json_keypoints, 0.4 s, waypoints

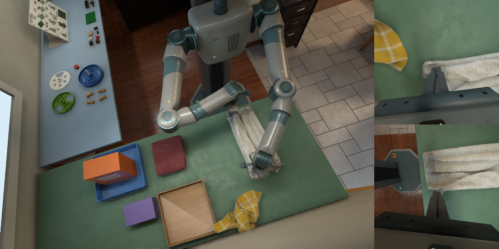R 414 -71 107, 0 0 -100, 98 -18 0, 2. L 756 -54 34, 0 0 -100, -100 -1 0, 6. Base. Camera 898 -292 1244, -40 -4 -91, 27 95 -16
{"right": {"points": [414.4, -70.8, 227.1, 403.4, -69.3, 107.1, 424.6, -73.2, 107.1]}, "left": {"points": [755.9, -53.7, 154.2, 743.6, -53.7, 34.2, 769.3, -53.4, 34.3]}, "base": [0.0, 0.0, 0.000]}

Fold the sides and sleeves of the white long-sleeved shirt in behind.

{"right": {"points": [402.6, -70.5, 205.6, 392.3, -69.0, 85.7, 412.0, -72.7, 85.6]}, "left": {"points": [756.0, -53.6, 154.3, 743.0, -53.6, 34.3, 770.2, -53.3, 34.4]}, "base": [-0.2, 0.0, 0.000]}
